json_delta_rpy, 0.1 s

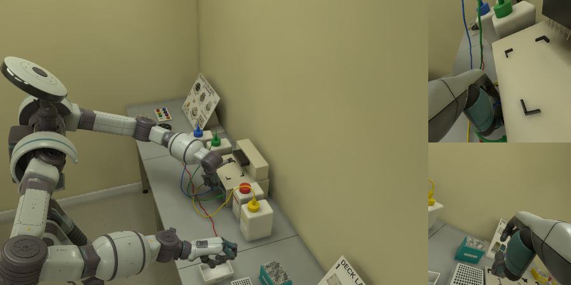R 588 -644 244, 52 -14 -84, 82 -21 54, 16, tips 24 33 133, 26 84 135, 8 54 93. L 742 -44 50, 15 -21 -97, 21 -95 24, 0, tips 25 -44 133, 27 -73 136, 9 -56 78. Base. Camera 250 -1488 1394, 27 78 -56, 95 -33 0

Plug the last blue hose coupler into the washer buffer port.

{}
